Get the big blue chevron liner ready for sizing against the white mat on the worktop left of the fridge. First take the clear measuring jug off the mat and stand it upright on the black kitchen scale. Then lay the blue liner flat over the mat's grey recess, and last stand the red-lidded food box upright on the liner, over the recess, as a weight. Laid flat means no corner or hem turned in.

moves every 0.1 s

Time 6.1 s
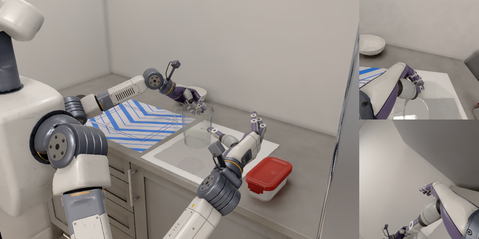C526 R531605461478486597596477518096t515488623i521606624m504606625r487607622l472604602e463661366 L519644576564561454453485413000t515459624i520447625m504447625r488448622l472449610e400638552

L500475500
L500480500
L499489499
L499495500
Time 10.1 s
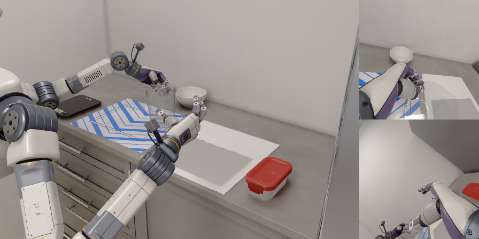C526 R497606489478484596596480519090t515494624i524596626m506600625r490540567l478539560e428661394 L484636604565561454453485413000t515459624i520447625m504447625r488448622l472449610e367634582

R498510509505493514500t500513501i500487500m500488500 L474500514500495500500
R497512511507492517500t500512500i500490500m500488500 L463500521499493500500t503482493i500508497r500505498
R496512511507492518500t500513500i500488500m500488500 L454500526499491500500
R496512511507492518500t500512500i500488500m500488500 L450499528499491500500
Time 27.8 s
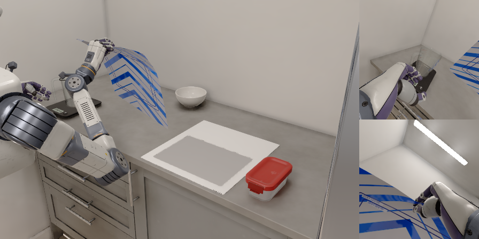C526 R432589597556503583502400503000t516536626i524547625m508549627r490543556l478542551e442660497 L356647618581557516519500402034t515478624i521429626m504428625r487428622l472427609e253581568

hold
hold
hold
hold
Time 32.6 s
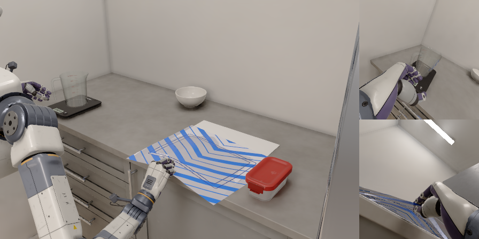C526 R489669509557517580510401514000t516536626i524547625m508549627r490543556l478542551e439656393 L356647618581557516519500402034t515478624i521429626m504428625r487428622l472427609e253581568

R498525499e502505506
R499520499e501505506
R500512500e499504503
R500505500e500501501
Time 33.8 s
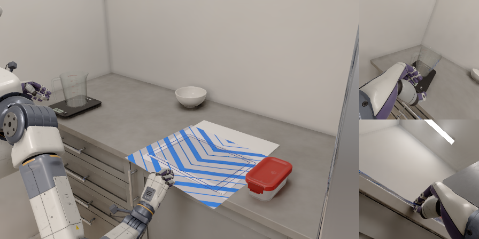C526 R488677509557517580510402514001t515537625i524551626m508554625r490542558l478541552e440658396 L356647618581557516519500402034t515478624i521429626m504428625r487428622l472427609e253581568

Rt500470499i501533500m499526500r500498507l501499504
Rt500480499i499517497m499520499
Rt500492499i498509498m499510499r500499503l500500502
Rt500499500r500500502l500500502
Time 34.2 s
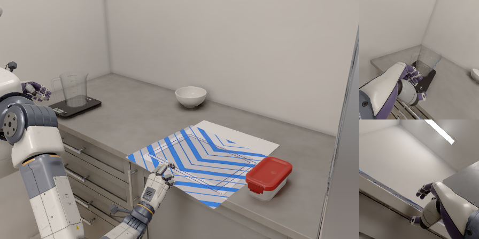C526 R488677509557517580510402514057t515510624i525581626m507582626r490540564l479540556e440658396 L356647618581557516519500402034t515478624i521429626m504428625r487428622l472427609e253581568

hold
Rl500500501
Rl500500501
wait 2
Rl501499501
R499500499
R495499494
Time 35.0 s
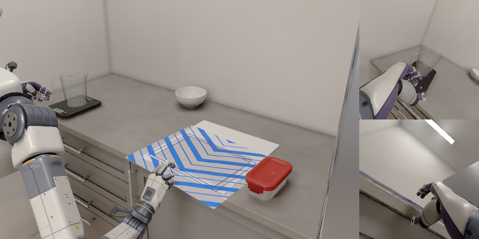C526 R488677509557517580510402514060t515509624i524585626m507585625r490540566l479539560e440658396 L356647618581557516519500402034t515478624i521429626m504428625r487428622l472427609e253581568

R490499487
R486498482
R485498481
R487498484
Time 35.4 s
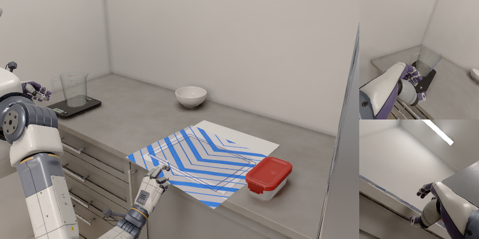C526 R483677502557518580510402514060t515509624i524585626m507585625r490540566l479539560e437654391 L356647618581557516519500402034t515478624i521429626m504428625r487428622l472427609e253581568

R491499488
R495499494
hold
R500500500
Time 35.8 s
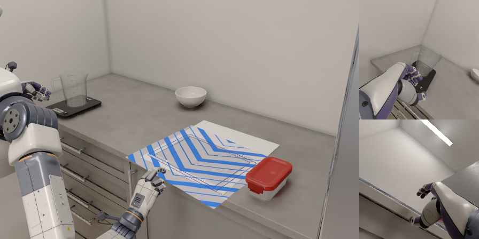C526 R481676499557517580510402514060t515509624i524585626m507585625r490540566l479539560e436652388 L356647618581557516519500402034t515478624i521429626m504428625r487428622l472427609e253581568

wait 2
Rt500498500i500502500
Rt500488500i500514497m500508499r500499505l500500501
Rt500471495i499527492m499520496r498509529l500500515
Rt500462486i498536486m498536488r496544547l497520540
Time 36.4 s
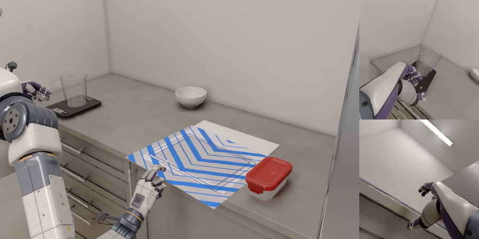C526 R481676499557517580510402514096t515490623i523604621m506598623r490542585l479538569e436652388 L356647618581557516519500402034t515478624i521429626m504428625r487428622l472427609e253581568

Rt501468484i498531484m498535485r496581535l492562539
Rt498482487i498519489m498523489r497575511l490584508
Rt500493493m499512492r502549490l491564485
Rt500497496m500505497r502519491l499525484
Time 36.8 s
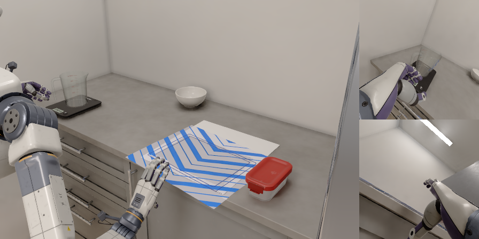C526 R481676499557517580510402514096t514465608i521629608m504628610r486622609l469617592e436652388 L356647618581557516519500402034t515478624i521429626m504428625r487428622l472427609e253581568

Rr502508495l501506494
Rl501504495e492504500
Rl499505494e474512500
R499500500r500501500e459519502
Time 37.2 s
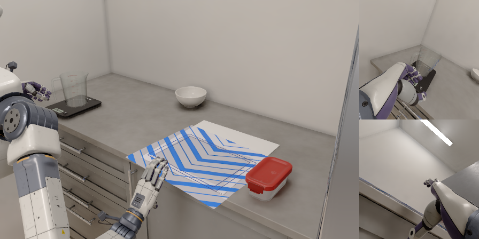C526 R481676499557517580510402514096t515464606i521630607m504630608r488630604l470623586e432654388 L356647618581557516519500402034t515478624i521429626m504428625r487428622l472427609e253581568

Re454522506
Re456520510
Re458519513
R501500500e461518516
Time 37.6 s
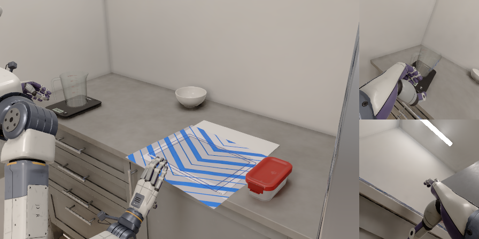C526 R480676499557518580510402514096t515464606i521630607m504630608r488631605l469624585e414662392 L356647618581557516519500402034t515478624i521429626m504428625r487428622l472427609e253581568

Re463517519
Re465515521
Re467514523
Re469514524
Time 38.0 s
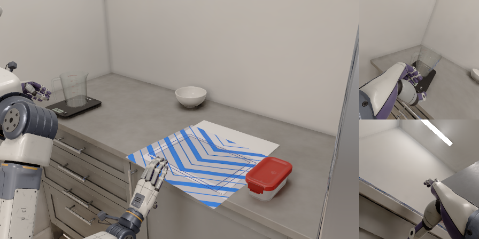C526 R480676499557517580510402514096t515464606i521630607m504630608r488631605l469624585e400668400 L356647618581557516519500402034t515478624i521429626m504428625r487428622l472427609e253581568

Re471513526
Re473512529
Re474510531
R502497499500501501500t500505506i500494505m500495505r500494505l502495506e478508528
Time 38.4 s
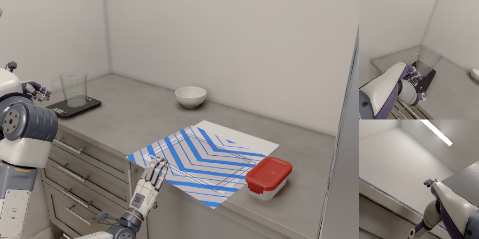C526 R481676499557517580510402514096t515464606i521629608m504630608r488631605l469624585e389673411 L356647618581557516519500402034t515478624i521429626m504428625r487428622l472427609e253581568

R506488497501503505500t500505506e484503517
R512479494503506510500t500504504i500494505m500494505r500494505
R515472492504508513500t500503502i500497503m500496503r500496503
R517468491504510515500t500503502
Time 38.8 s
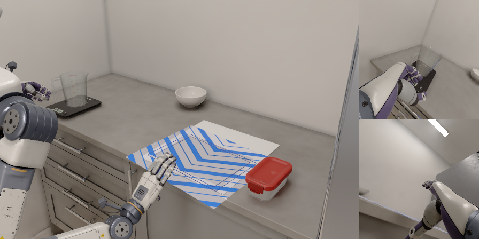C526 R486668497561523576525404509096t515469612i521623614m504624614r488624611l471619591e384673415 L356647618581557516519500402034t515478624i521429626m504428625r487428622l472427609e253581568

R518466491504510516500t500501500i500498501
R519468492504510515500t500499499i500499500
R521470493504511515500t500499500
R523473494504511515500t500502502
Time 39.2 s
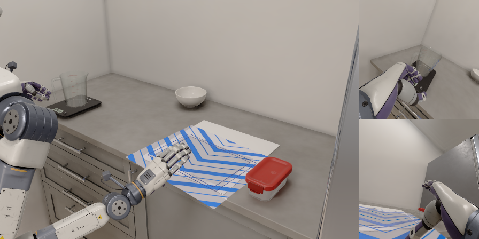C526 R494655493565533568546411498096t515470612i521621614m504623615r488623611l471619591e384674416 L356647618581557516519500402034t515478624i521429626m504428625r487428622l472427609e253581568

R525477494504511515500
R527480495504510515500
R530483496504510516500
R533486497504510515500
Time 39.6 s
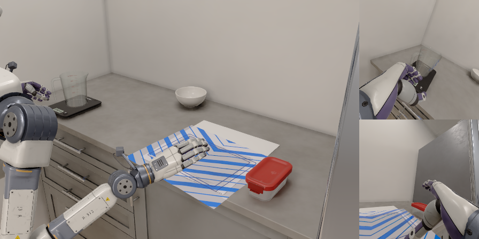C526 R505648491566543562563424486096t516472614i521622614m504623615r488623611l471619591e393678422 L356647618581557516519500402034t515478624i521429626m504428625r487428622l472427609e253581568

R537490498504511515500e541514530
R540495499503511515500e548510525
R543499501503511516500e555504517
R545502501504511516500e556499515
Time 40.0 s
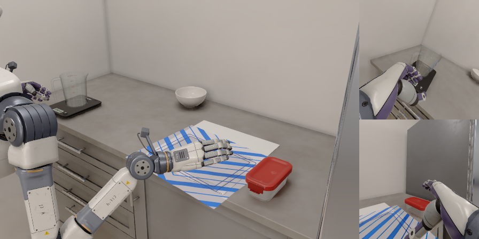C526 R522647491564554555575440472096t516472614i521622614m504623615r488623611l471619591e412682431 L356647618581557516519500402034t515478624i521429626m504428625r487428622l472427609e253581568

R546504501504511515500e552497523
R546505501504510515500
R546505502503510516500
R546505502503510516500
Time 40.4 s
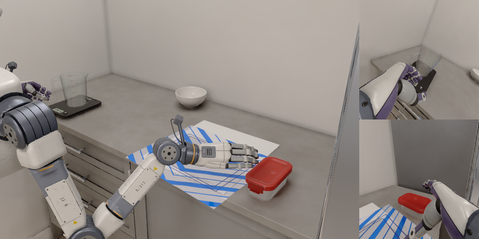C526 R540649491558564550581459458096t516472614i521622614m504623615r488623611l471619591e432680442 L356647618581557516519500402034t515478624i521429626m504428625r487428622l472427609e253581568

R546506502503510515500
R545506501504510515500
R542505501504510514500
R535504501503508512500
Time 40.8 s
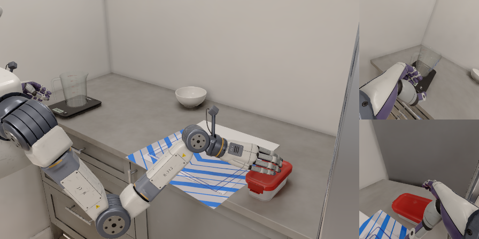C526 R557652491550572547581479446096t516472614i521622614m504623615r488623611l471619591e449673455 L356647618581557516519500402034t515478624i521429626m504428625r487428622l472427609e253581568

R525502501501506508500
R515501500501504505500
hold
R502500500
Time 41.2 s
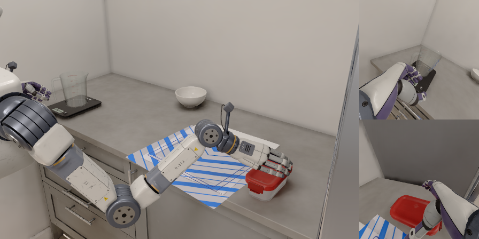C526 R563653491548575546580485442096t516472614i521622614m504623615r488623611l471619591e455669460 L356647618581557516519500402034t515478624i521429626m504428625r487428622l472427609e253581568

hold
hold
R501509502t500502501i500498502m500497502r500498502l500498501
R503518503t500504502i500498501m500498501
R505525504t500502501m500498501e494505496
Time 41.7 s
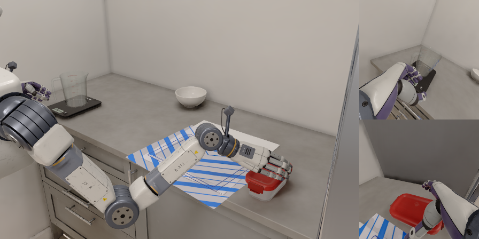C526 R564657492548575546580484442096t516474615i521620615m504621616r488621613l472615594e454669460 L356647618581557516519500402034t515478624i521429626m504428625r487428622l472427609e253581568

R505526504t500505502i500497501m500498500e495504497
R504522504t500499499i500501499m499500500e495503499
R503516504500501500500t500502501i500499501m500499501e496502501
R502509502t499498499i500501500m500501500
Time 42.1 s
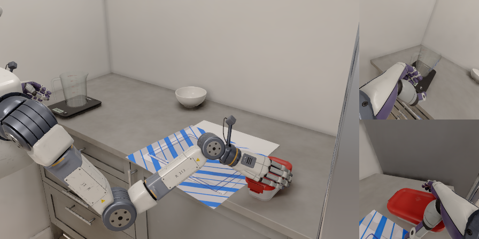C526 R565665493548575545579485441096t516476616i521619615m504620617r488621613l472615595e453671460 L356647618581557516519500402034t515478624i521429626m504428625r487428622l472427609e253581568

Rl500502498
Rt500498499l499503497
Rt500501501i500495503m500494504r500493504l499500500
Rt500511507i500489508m500488508r500487508l499500500
Rt500512507m500488507r500487508
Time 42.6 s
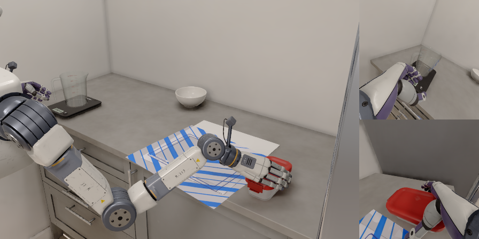C526 R565665493548575545579484441096t515477617i521615619m504615620r488615617l472614595e452671460 L356647618581557516519500402034t515478624i521429626m504428625r487428622l472427609e253581568

Ri500487506m500488505r500488504
Rt500499500i500484504m500488502r500487501l500501499
Rt500491494i500497501m500489501r500501500
Rm500494501
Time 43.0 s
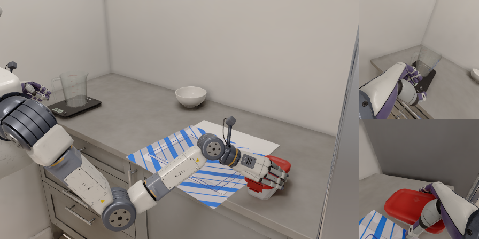C526 R565665493549575545579484441096t515478619i522603625m504600625r488601621l472612596e452671460 L356647618581557516519500402034t515478624i521429626m504428625r487428622l472427609e253581568

Rm500495500
Rt499518508i500497501m500499500r500498500l499492505
Rt498530511i500492502m500497500r500497501
Rt498536510i500488503m500495500l500494504
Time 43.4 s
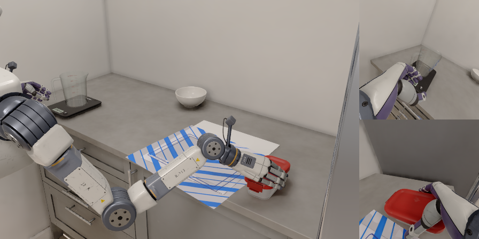C526 R565665493549575545579484441096t516482620i522603625m504599625r488605622l472606601e452671460 L355647618581557516519500402034t515478624i521429626m504428625r487428622l472427609e253581568

Rt498528506i499486503m500491500r500497501
Rt497522504i499485503m500489500r500498500l501498501
Ri498484503
Rr500499500
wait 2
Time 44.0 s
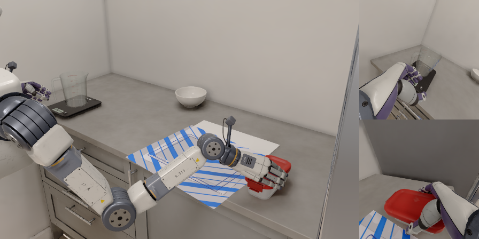C526 R565665493549575545579483441096t516487622i522602625m504598626r488602622l472604602e452671460 L356647618581557516519500402034t515478624i521429626m504428625r487428622l472427609e253581568

R499496501
R498488502
R498480503t496521504r500499500
R498478502
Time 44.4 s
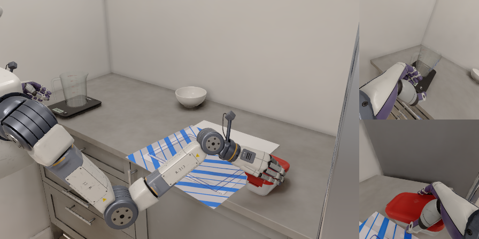C526 R565660494548575545579484441090t516490623i521590628m502599626r488602622l472604602e453670461 L356647618581557516519500402034t515478624i521429626m504428625r487428622l472427609e253581568

R498481501i499499500m502488500l502499500
R498485501t496519503i500504499m503487500r500499500
R499492501
hold
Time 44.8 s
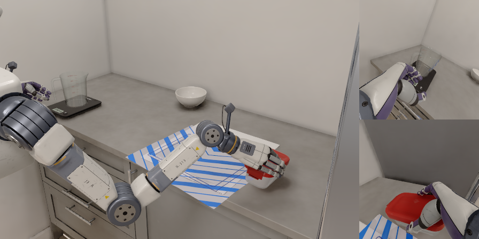C526 R564655494548575545579484441090t516490623i522590628m503599626r488601622l472604602e456668462 L356647618581557516519500402034t515478624i521429626m504428625r487428622l472427609e253581568

R500500500
Rt495518503r500499500
hold
R495499504500500499500
R486498512500500498500
R474497522501500497500t495518503m502486500r500498500
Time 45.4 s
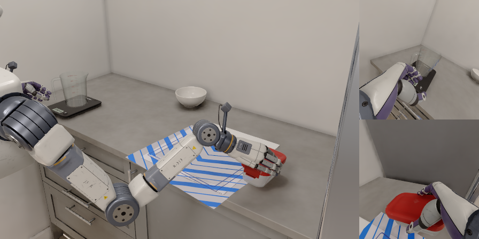C526 R561655497550574545579483441090t515490623i522590628m503599626r488600622l472604602e454669463 L356647618581557516519500402034t515478624i521429626m504428625r487428622l472427609e253581568

R465495531502501495500e476512511
R458496537502502495500e479512501
R455497540501502495500e484510491
R454498540501501495500e489507490
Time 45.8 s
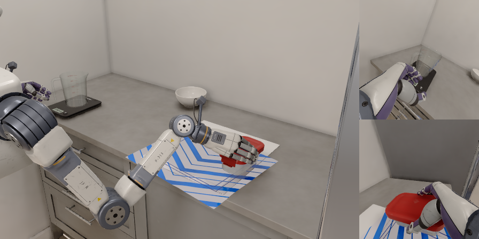C526 R545653512556570545576479439090t514490623i522590628m503598626r488599622l472604602e446674464 L356647618581557516519500402034t515478624i521429626m504428625r487428622l472427609e253581568

R454500541501500496500t495517503i498503500r499498500l501500500e491505495
R454502541501500497500e495503498
R455502541501500498500e499501501
R459505537501500498500i499501500r500497501l501501499e499500503
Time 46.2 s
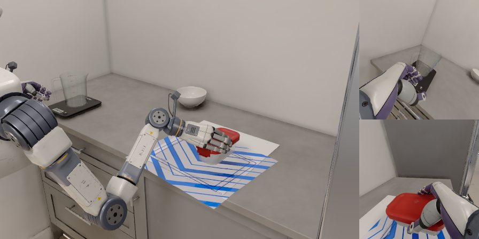C526 R526653529559566546575476438091t513490623i521592628m503599626r487599622l472605602e443675463 L356647618581557516519500402034t515478624i521429626m504428625r487428622l472427609e253581568

R465508532501500498500e502499502
R474512523e502499499
R483516515t498516503i499500500r500498501e499501498
R491518508500500500500
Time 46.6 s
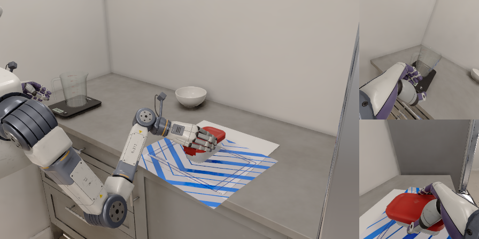C526 R517658537561565546574475438091t513490623i521592628m503599626r488599622l472606601e443675464 L356647618581557516519500402034t515478624i521429626m504428625r487428622l472427609e253581568

R496519504
R498514501
hold
hold
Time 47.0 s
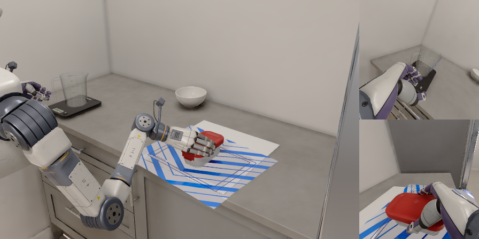C526 R516663538561565546574475437091t514490623i521592628m503599626r488600622l472606601e441676462 L356647618581557516519500402034t515478624i521429626m504428625r487428622l472427609e253581568

R500501500
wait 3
Rt499508502m501493500r500499500l500501500
Rt499500500i499500500m500499500r500500501
Rt500498500i500502500m500502500r500502500l500502499
Rt500496499i500504499m500504500r500504500l500504497
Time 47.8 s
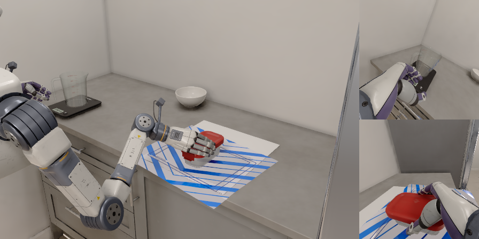C526 R516663538561565546574475438096t514486622i521593628m503601626r487602622l472607600e441676462 L356647618581557516519500402034t515478624i521429626m504428625r487428622l472427609e253581568

Rt500493497i500517494m501511497r500508497l500508494
Rt500485491i500531483m501522488r500518490l499515486
Rt503483489i499531482m501516490l498514487
Rt500490493i500515490m500510493r500510494l499506494
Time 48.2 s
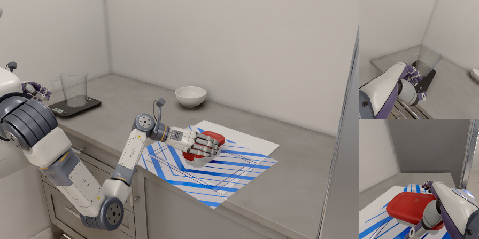C526 R516663538561565546574475438096t516470613i521622613m504621616r487619613l471621588e441676462 L356647618581557516519500402034t515478624i521429626m504428625r487428622l472427609e253581568

Rt500498498i500503498r500505497l500499500
Rt499502501l501498502
hold
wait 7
R498494499
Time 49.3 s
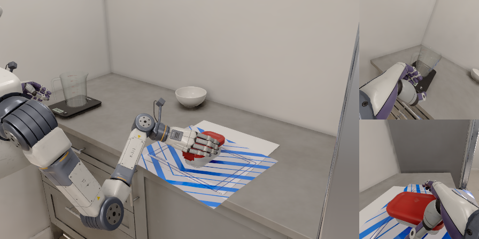C526 R516663538561565546574475438096t515471613i521622614m504622615r487623612l471619590e441676462 L356647618581557516519500402034t515478624i521429626m504428625r487428622l472427609e253581568

R495483496
R492472492
R491465487501500501500e507496503
R492461479504501503500e508496502
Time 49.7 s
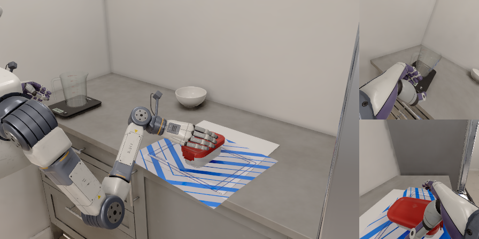C526 R513654535560565546574476437096t515471613i521622614m504622615r487623612l471619590e442676464 L356647618581557516519500402034t515478624i521429626m504428625r487428622l472427609e253581568

R493459469508502507500e507496503
R494461464510502509500e506496506
R495464464510502509500e507495508
R497470469509502508500e508494509
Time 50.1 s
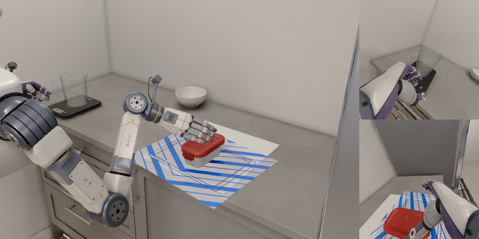C526 R511638522555565553574492433096t515471613i521622614m504622615r487623612l471619590e445674465 L356647618581557516519500402034t515478624i521429626m504428625r487428622l472427609e253581568

R498479478506501506500
R499488487503501503500
R500496495501501501500
R500499499
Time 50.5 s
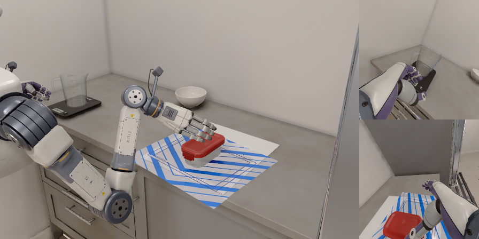C526 R510632516552564556574500432096t515471613i521622614m504622615r487623612l471619590e447673467 L356647618581557516519500402034t515478624i521429626m504428625r487428622l472427609e253581568

hold
hold
hold
hold
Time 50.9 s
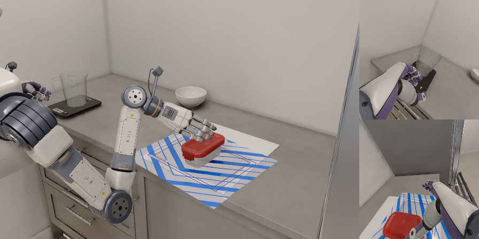C526 R510632516552564556573500432096t515471613i521622614m504622615r487623612l471619590e446673467 L356647618581557516519500402034t515478624i521429626m504428625r487428622l472427609e253581568

hold
hold
hold
